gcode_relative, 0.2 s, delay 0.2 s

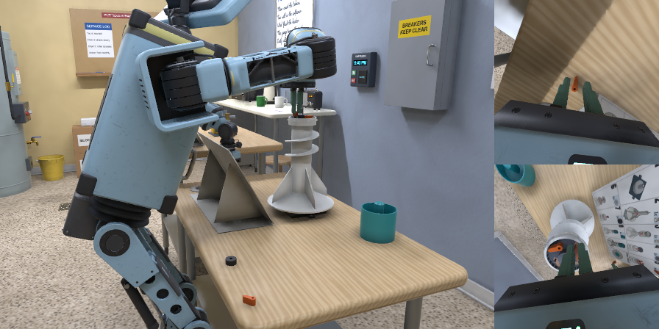R 478 25 368, 0 0 -100, -98 18 0, 8. L 360 430 40, 0 0 -100, 41 -91 0, 25. Base. Camera -125 -1123 494, 34 91 -24, 94 -35 -1

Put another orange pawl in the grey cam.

T1 G91 G1 X0.8 Y-0.2 Z-2.2 A0.0 B0.0 C0.0 S0.0
T2 G91 G1 X0.0 Y0.0 Z0.0 A0.0 B0.0 C0.0 S24.7
